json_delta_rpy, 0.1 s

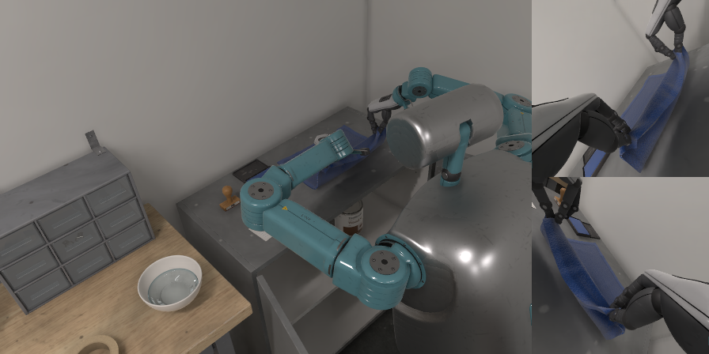R 597 -305 897, 10 -1 -99, 95 31 9, 0, tips 15 39 124, 22 51 126, 3 50 125. L 596 -65 897, 24 -12 -96, -87 42 -27, 0, tips 14 -38 124, 22 -52 126, 5 -51 125. Camera -230 709 1735, 66 -44 -61, -63 -77 -12

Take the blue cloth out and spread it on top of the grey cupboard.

{"right": {"position": {"x": -8.4, "y": 0.0, "z": -8.3}, "rotation": {"roll": -0.9, "pitch": 2.5, "yaw": 0.0}}, "left": {"position": {"x": -8.0, "y": 0.5, "z": -9.3}, "rotation": {"roll": 0.8, "pitch": 1.8, "yaw": -0.8}}}
